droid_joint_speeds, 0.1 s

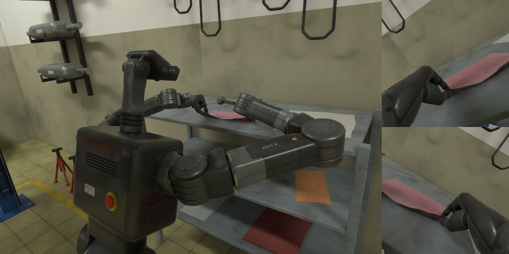R joints 120 47 -89 115 42 -59 79, 637 -107 928, 47 24 -85, 86 8 50, 0, tips 15 38 125, 17 52 126, 7 45 63, -10 43 56, -22 42 51. L joints 101 42 -65 120 33 -83 75, 619 115 928, 50 -16 -85, -86 -6 -50, 0, tips 15 -37 125, 17 -50 125, 6 -45 63, -10 -43 56, -22 -42 51. Torso joints 99. Camera -315 -587 1289, 71 61 -34, 62 -78 -9

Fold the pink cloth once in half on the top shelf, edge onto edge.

[-0.01, 0.00, 0.00, 0.01, -0.01, 0.00, 0.01, 1.00, 0.000, 0.000, 0.000, 0.000, 0.000, 0.000, 0.000, 0.000, 0.000, 0.000, 0.000, 0.000, 0.000, 0.000, 0.000, 0.00, -0.01, 0.00, 0.02, -0.03, -0.02, 0.02, 1.00, 0.000, 0.000, 0.000, 0.000, 0.000, 0.000, 0.000, 0.000, 0.000, 0.000, 0.000, 0.000, 0.000, 0.000, 0.000, 0.001]
